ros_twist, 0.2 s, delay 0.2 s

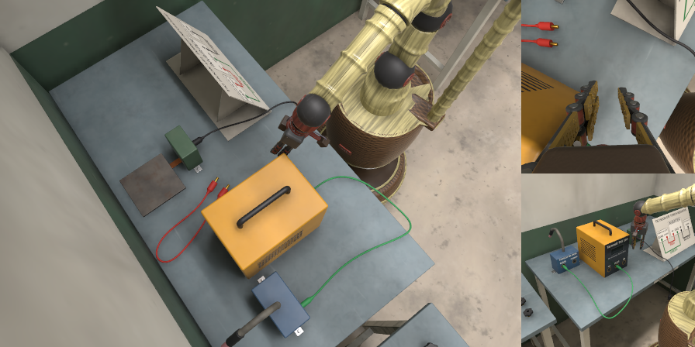R 486 -99 977, 12 -26 -96, -95 -30 -4, 31. Base. Camera 883 223 2136, -23 -25 -94, -66 75 -4

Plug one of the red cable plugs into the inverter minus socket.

twist: {linear: {x: 0.070, y: -0.065, z: 0.000}, angular: {x: 0.05, y: 0.06, z: -0.71}}
gripper: {position: 0.031}
cmd_vel: {linear: {x: 0.000, y: 0.000}, angular: {z: 0.00}}
